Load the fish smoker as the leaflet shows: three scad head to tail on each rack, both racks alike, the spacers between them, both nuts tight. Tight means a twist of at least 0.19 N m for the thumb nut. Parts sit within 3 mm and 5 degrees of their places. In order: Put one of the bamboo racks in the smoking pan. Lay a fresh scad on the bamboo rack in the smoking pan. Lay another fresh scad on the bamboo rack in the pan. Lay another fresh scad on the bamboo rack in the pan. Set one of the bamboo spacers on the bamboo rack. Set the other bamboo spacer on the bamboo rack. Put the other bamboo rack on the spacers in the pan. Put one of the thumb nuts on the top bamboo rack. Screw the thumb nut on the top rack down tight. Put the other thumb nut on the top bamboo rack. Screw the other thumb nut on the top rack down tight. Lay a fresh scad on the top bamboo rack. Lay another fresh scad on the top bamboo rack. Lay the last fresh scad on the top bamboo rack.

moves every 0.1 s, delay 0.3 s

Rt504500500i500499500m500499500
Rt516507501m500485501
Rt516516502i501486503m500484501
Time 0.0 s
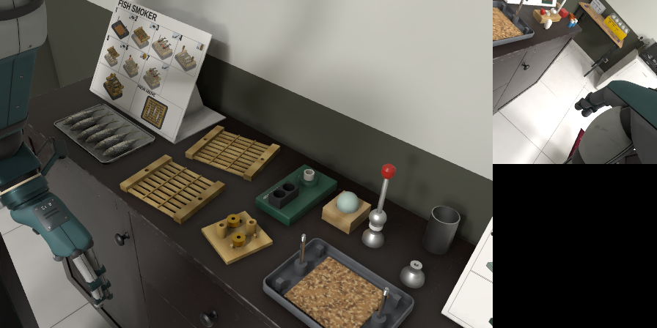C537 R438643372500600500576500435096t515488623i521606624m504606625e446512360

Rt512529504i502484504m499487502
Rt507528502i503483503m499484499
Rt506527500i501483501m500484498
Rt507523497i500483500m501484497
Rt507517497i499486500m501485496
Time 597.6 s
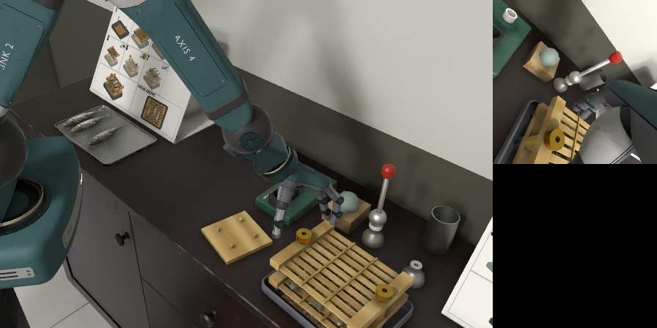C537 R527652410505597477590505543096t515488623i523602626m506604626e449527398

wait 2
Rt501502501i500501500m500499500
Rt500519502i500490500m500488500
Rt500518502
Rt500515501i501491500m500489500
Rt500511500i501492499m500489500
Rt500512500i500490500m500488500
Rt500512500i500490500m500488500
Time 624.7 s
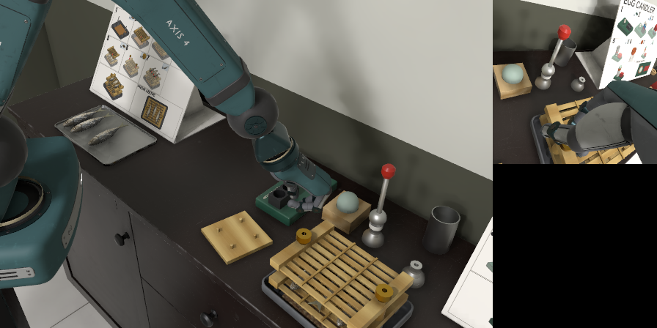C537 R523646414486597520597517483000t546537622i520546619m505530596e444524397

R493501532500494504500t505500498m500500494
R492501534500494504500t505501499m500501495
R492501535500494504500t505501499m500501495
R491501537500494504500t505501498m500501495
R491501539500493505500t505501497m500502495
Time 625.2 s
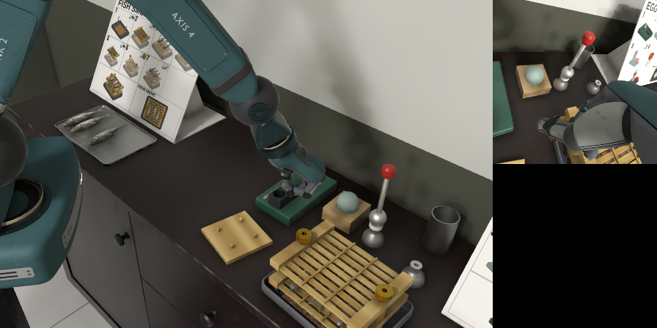C537 R520646426479596518597523492000t554537619i520546619m505527584e444525401

R490501541499493505500t505500498m500502496
R490500542499493505500t505500498m500502496
R488499543499493504500m500502496
R485501543499492504500m500502496
R481503542499492504500m500503496
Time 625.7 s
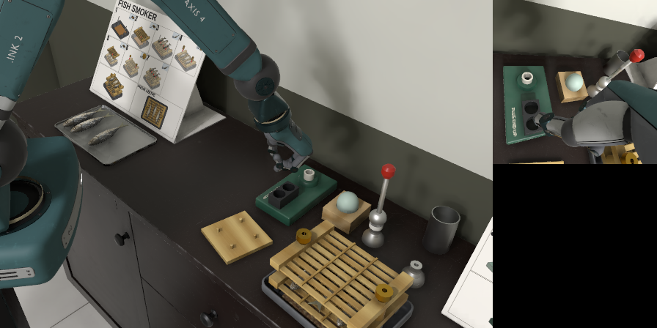C537 R515646447468594514595532504000t562538617i520546619m505530576e446527409

R477504541499493504500m500503496
R473505539499493504500m500503497
R469505537499493504500m500503497
R467505536499493504500m500503497
R465505536499493503500m500503497
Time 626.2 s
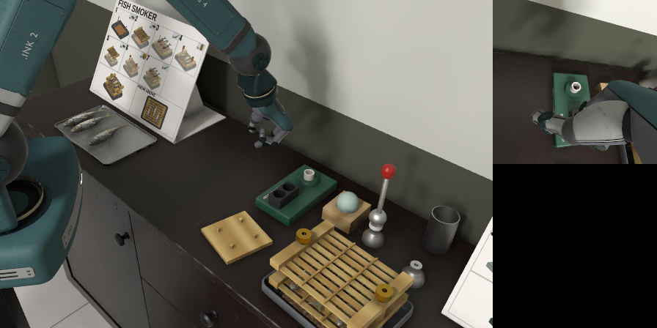C537 R503648468459591506590539517000t563538616i520546619m505534570e445530419

R464505535499493503500m500503497
R464505535498493503500m500503497
R465505536498493503500
R465506537498493503500
R465506535497493503500
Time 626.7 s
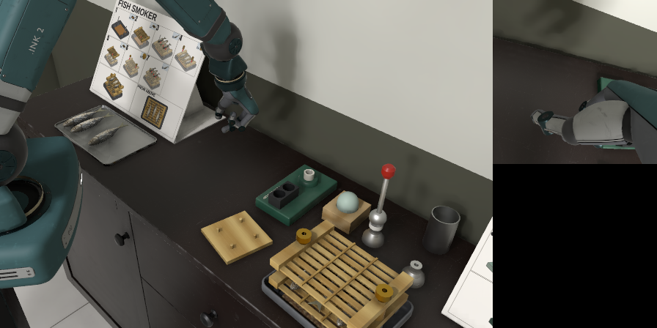C537 R484651487453588497585546528000t563538616i520546619m505539565e441532429

R465506535497493503500
R465505536498493502500
R465505536498493502500
R465504534497492502500
R465505532497493502500
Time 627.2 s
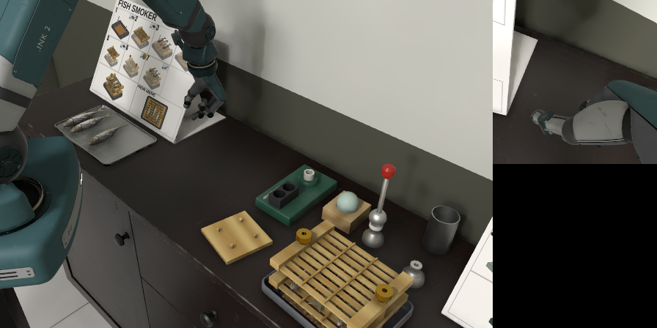C537 R465654506450585486578552536000t563538616i520546619m505540564e436537441

R464507530498493501500
R463508526498493501500
R461510523498494501500
R461510519498494501500
R461508517499494501500
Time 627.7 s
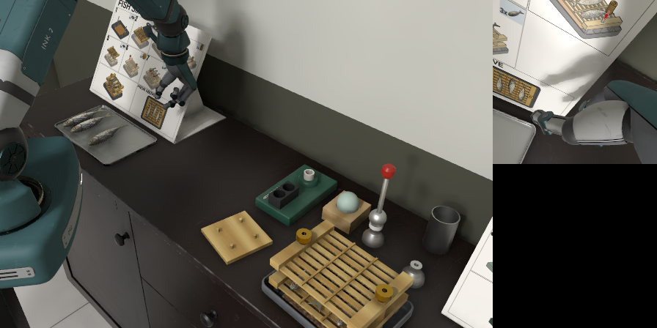C537 R445657522450583474570556544000t563538616i520546619m505540564e429545453

R461508517499495500500
R462509517499495500500
R462509516499494500500
R462508514498495500500
R463509511499495500500
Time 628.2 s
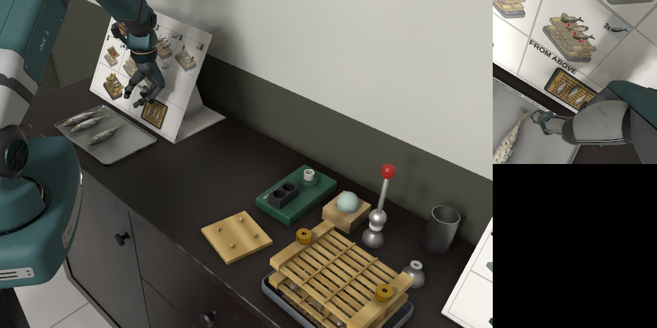C537 R424663532452581466564559550000t563538616i520546619m505540564e419552461

R465511508499496500500
R467512503499497500500
R469514498500497500500
R472514495
R476513493500499500500
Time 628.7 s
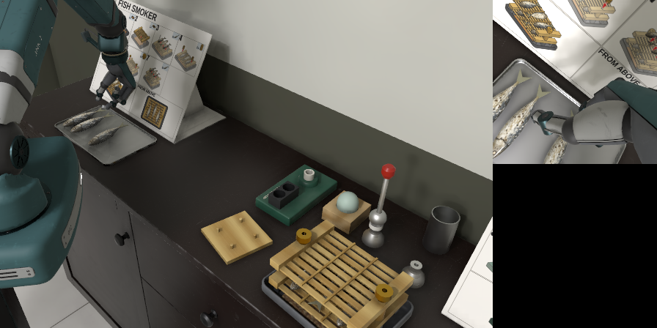C537 R404668537455580459559560553000t563538616i520546619m505540564e409559466

R486508495
R496503499
R500500500
hold
R500500500t501499500
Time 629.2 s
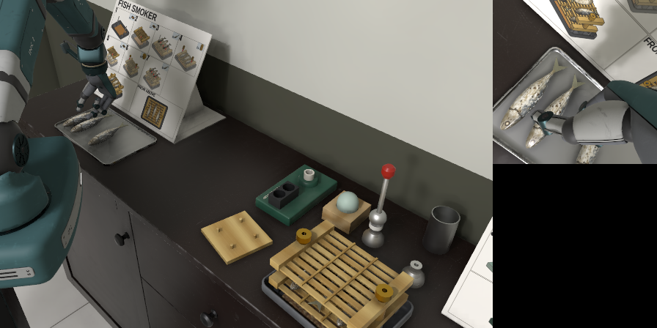C537 R394674534456580458558560555000t563538616i520546619m505540564e404560467

R499504500
R499508501
R499510501t501499500
R499511501
R499511500
R499510500500499500500t501499500
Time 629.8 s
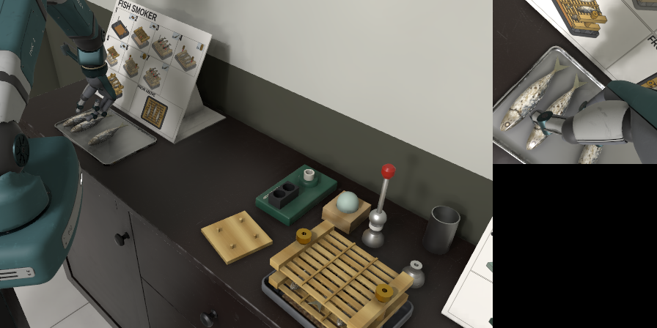C537 R393676535456580458558560555000t564537616i520546619m505540564e404562468

R499510500
R500508500
R500504500t501499500
hold
Rt501499500
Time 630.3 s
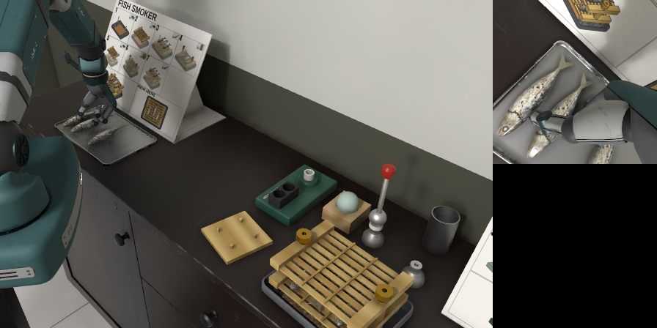C537 R393682535457580458558560555000t566536616i520546619m505540564e404566470

Rt501499500
Rt501498500
Rt491499504
hold
Rt491500504
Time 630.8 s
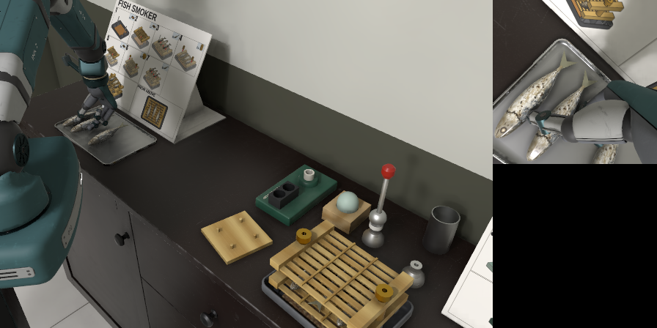C537 R393683535457580458558560555000t567534616i520546619m505540564e404566470

Rt490500503
Rt490500503
Rt490499503
Rt490500503
Rt490503502i500498500
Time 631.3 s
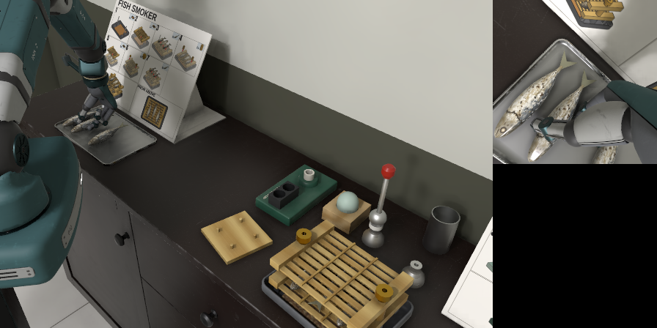C537 R393683535457580458558560555000t555533621i520546619m505540564e404566470

Rt490507502i500497500
Rt491512500
Rt492514499i500496498
Rt494515499
hold
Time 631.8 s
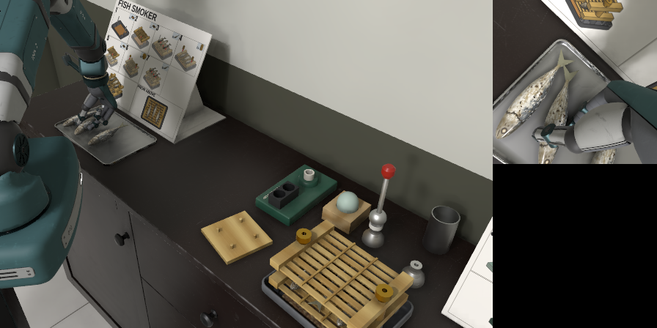C537 R393682535457580458558560555001t549528624i521546621m505540564e404566470

hold
R501498500500501500500
R501495499500502500500
R501492498500503500500
R501491498500503500500
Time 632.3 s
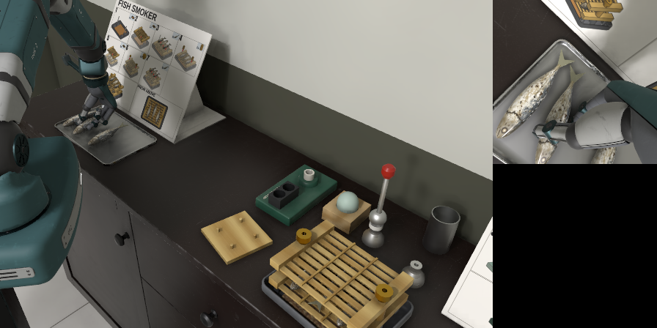C537 R393682535457580458558560555000t552532623i521544620m505540564e404566470

R501491499500502500500t499506499
R500492500500502500500
Rt503501499
hold
hold
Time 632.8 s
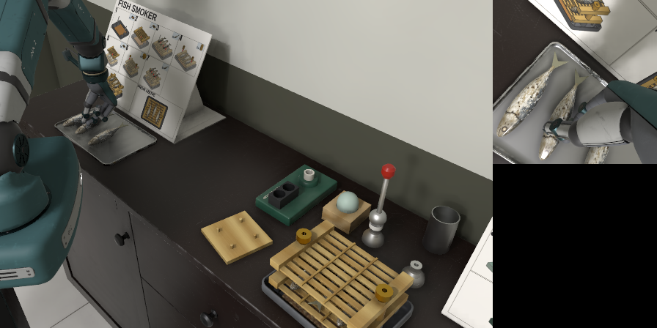C537 R393678535455580461560560553000t545543622i521542619m505540564e404562468

R502500500500496500500
R504499501500491500500
R505499501500489500500
R506500502500488500500
R506500502500488500500
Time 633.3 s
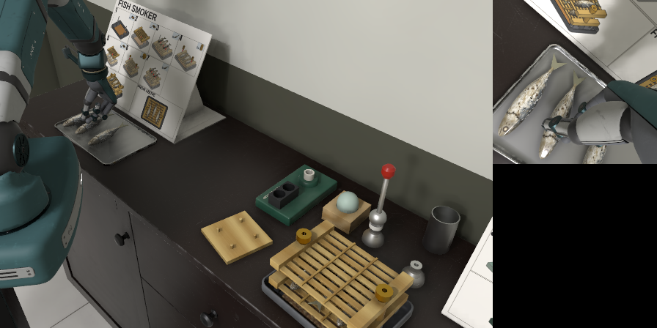C537 R394677535456580459558560555000t547543622i521542619m505540564e405563468

R505500502500490500500
R503501500500494500500
hold
R500500500
hold
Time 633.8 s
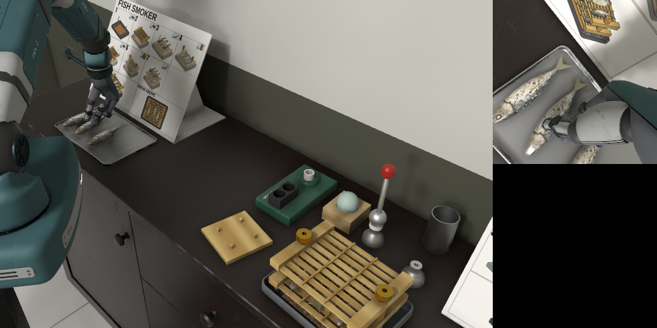C537 R397677535465580451546560565000t547543622i521542619m505540564e406564469

Rt500505496
Rt505507494
Rt504507494
hold
Rt503502498
hold
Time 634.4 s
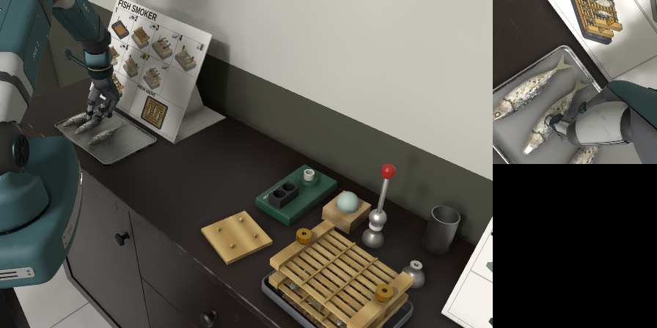C537 R397678535466580450545560566000t550550617i521542619m505540564e406564469

Rt502500499
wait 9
Rt496496503
Rt501495502
Rt501496502
Rt501497501
Rt500499501
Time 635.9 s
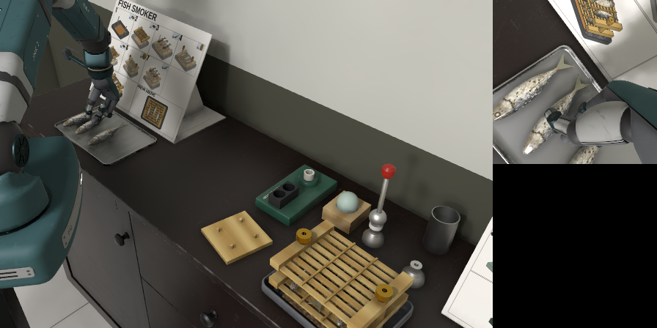C537 R397678535466580450545560566000t552550615i521542619m505540564e406564469

Rt500499500
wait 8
Rt494498503
Rt501494502
hold
Rt502495501
Rt501497501
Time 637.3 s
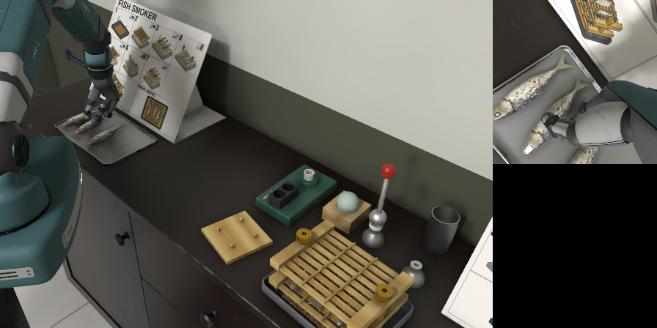C537 R397678535466580451545560566000t551544619i521542619m505540564e406564469

Rt502498500
Rt503499499
Rt503500499
Rt503500499
Rt504500499
Rt504500499
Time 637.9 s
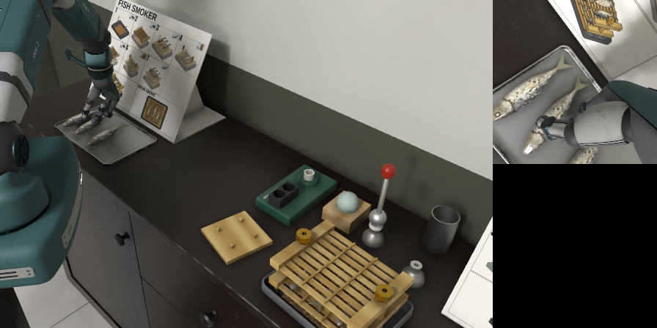C537 R397678535466580451545560566000t556539618i521542619m505540564e406564469

Rt504500499
Rt503500499
Rt503500498
hold
Rt502500499
hold
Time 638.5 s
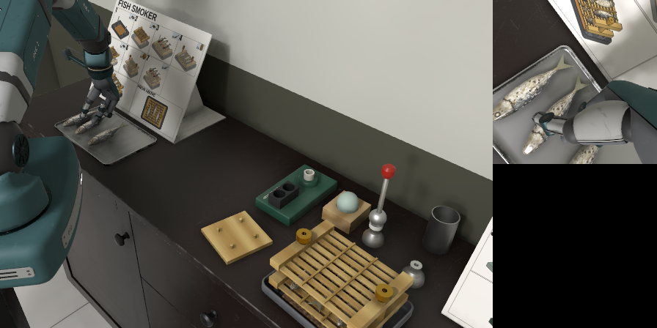C537 R397678535466580450545560566000t563538616i521542619m505540564e406564469

Rt500499500
R500502501t501498500
R500504502
R500506502t500499500
R500506502t501500500
R500507501
R500507500
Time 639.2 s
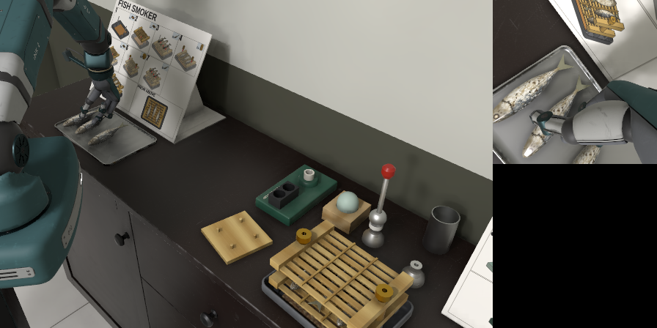C537 R397679536466580450545560566000t564537616i521542619m505540564e406566470

R500507501t501499500
R500506501t501498500
hold
R500501499
hold
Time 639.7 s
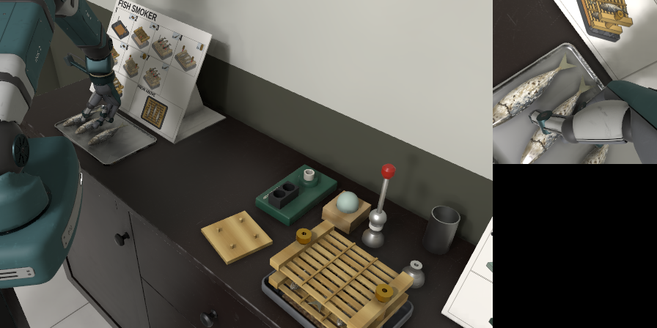C537 R397683537466580450545560566000t566536616i521542619m505540564e406569471

R500500500
Rt491501504
hold
Rt491501504
Rt491500503
Rt491497504
Rt491494504
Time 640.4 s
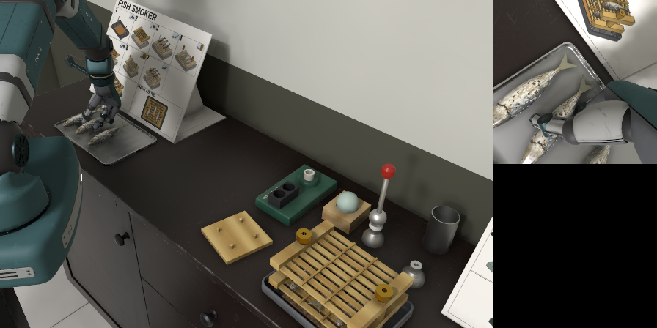C537 R397683537466580451545560566000t559535619i521542619m505540564e406569472

Rt490494504
Rt490494503
Rt490497503
Rt490503502
hold
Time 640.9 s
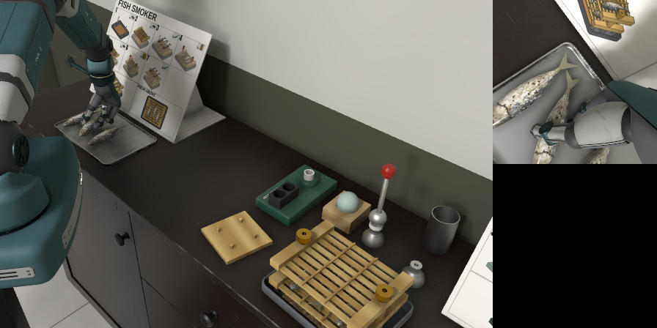C537 R397683537466580451546560566000t552526623i521543619m505540564e406569472

hold
hold
R500498499
R500496499
R501494499500501500500
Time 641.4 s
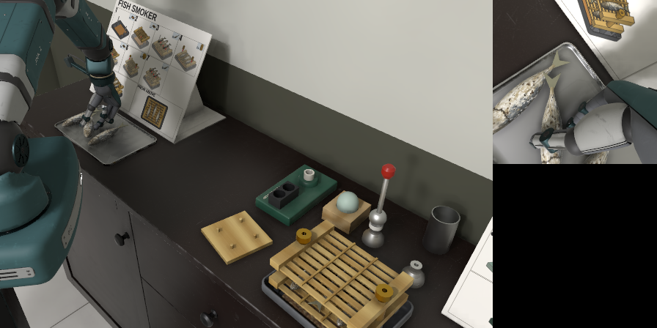C537 R397683537466580451546560566006t547521625i521544620m505540564e406569471

R501492500500502500500
R501492499500502500500
R500492498500502500500
R500493498500502500500
R500494498500502500500
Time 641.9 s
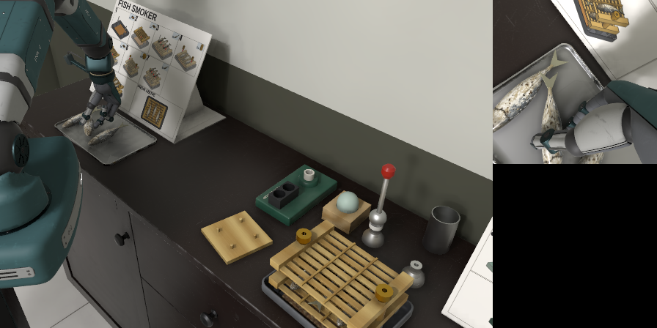C537 R397680536465580451547560565006t546522625i521546620m505540564e406567470

R500496499
hold
hold
R508493497500502500500
R516486493500504500500
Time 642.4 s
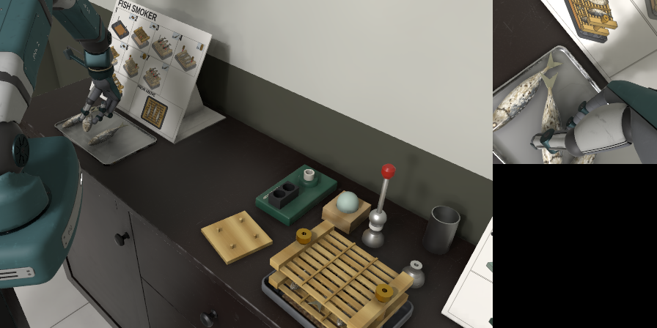C537 R397678536463580452549560563006t546522625i521546620m505540564e406564469

R519484491500504500500
R520484492499504500500
R522485492499504500500
R524486490500504500500
R525489489500505500500
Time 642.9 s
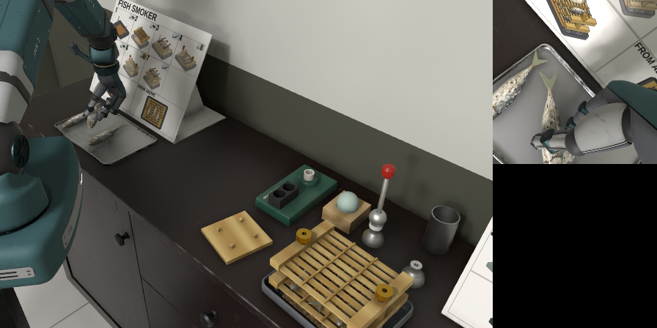C537 R404672533461580454552560561006t546522625i521546620m505540564e410558466

R527491488500505500500
R528492488500504500500
R529492488500504500500
R529491488499504500500
R530491486499505500500
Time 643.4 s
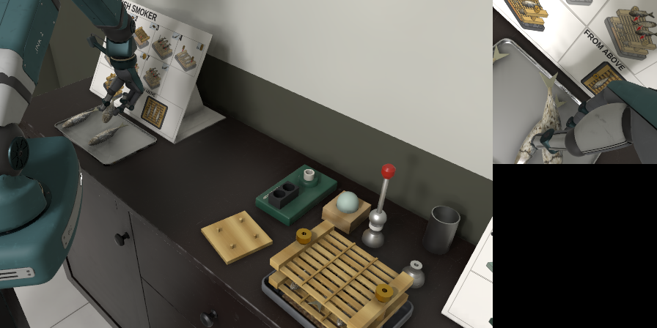C537 R418666528457580458557560556006t546522625i521546620m505540564e417551461

R531492486500505500500
R531494486500504500500
R531493486500505500500
R532492486500505500500
R533491486500505500500
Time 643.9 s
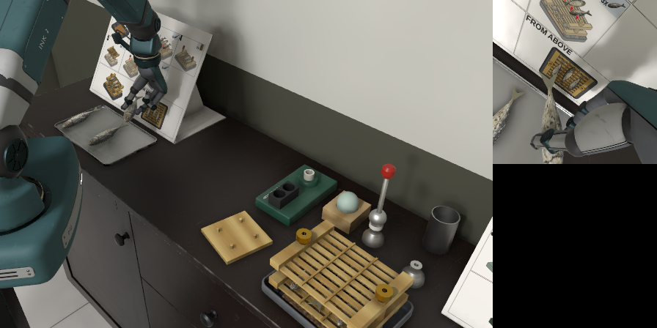C537 R434661521453580462562560550006t546522625i521546620m505540564e425547456

R534491487500505500500
R534492486500505500500
R533494484500505500500
R531494480499505500500
R529494477499505500500
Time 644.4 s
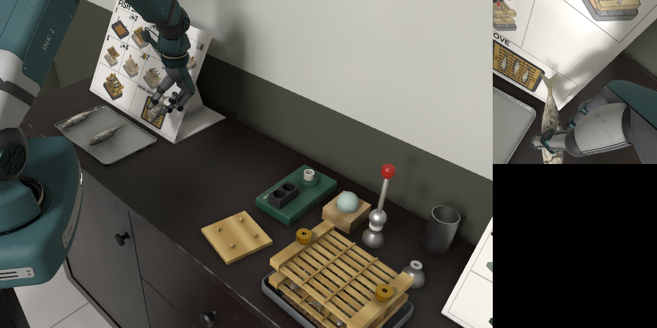C537 R452657514450580467567560544006t546522625i521546620m505540564e433544450

R529494474500505500500
R529495473500506500500
R528496473500506500500
R527496474500505500500
R527497474500505500500
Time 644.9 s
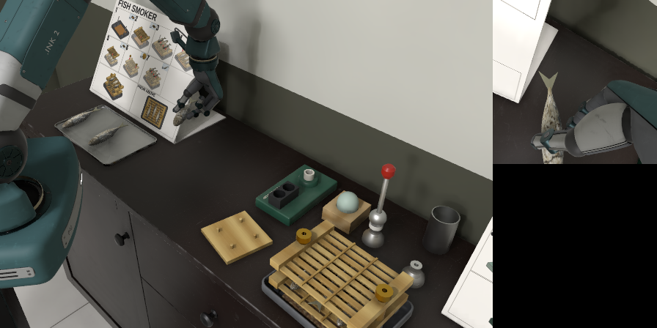C537 R469654502447580472571560537006t546522625i521546620m505540564e441541442

R527497473500505500500
R527496473500505500500
R527496472500506500500
R528496471500506500500
R529496471500505500500
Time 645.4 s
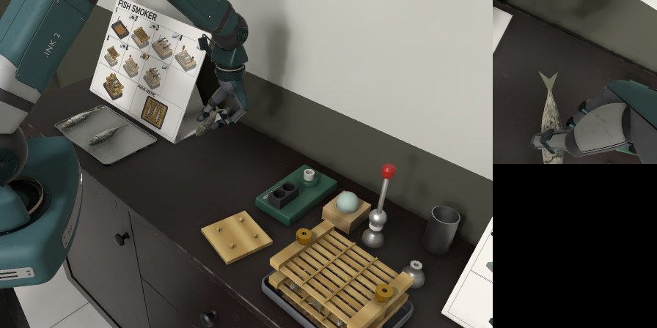C537 R485652487444580478574560529006t546522625i521546620m505540564e447538434

R529496471500505500500
R528497471500505500500
R526497471500505500500
R525497470500505500500
R522498468500505500500
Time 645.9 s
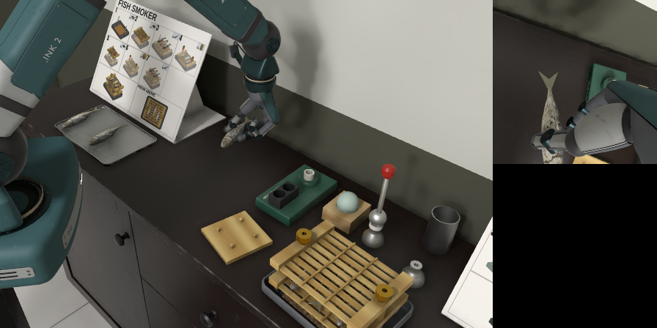C537 R500650472442580484577560521006t546522625i521546620m505540564e453538426

R518498467500505500500
R516499466500505500500
R515500465500504500500
R515500466500504500500
R516499467500504500500
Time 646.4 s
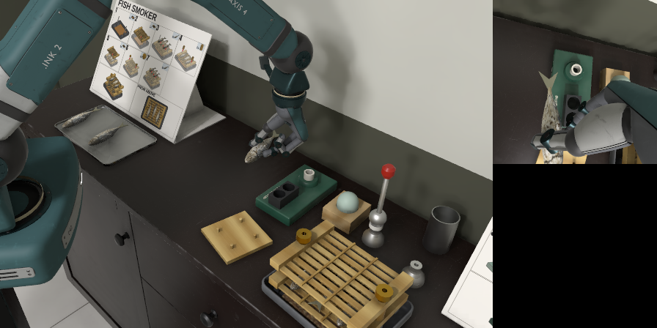C537 R513649455441580490579560513006t546522625i521546620m505540564e458538418

R516498467500504500500
R515499467500504500500
R513500467500504500500
R513500467500504500500
R513499469500504500500
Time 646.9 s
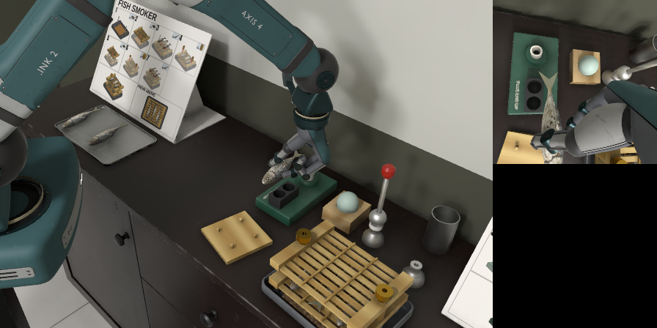C537 R522648436440580495580560507006t546522625i521546620m505540564e462538409

R513499470500504500500
R512500470500503500500
R511501470500503500500
R508502469500503500500
R507503469500502500500
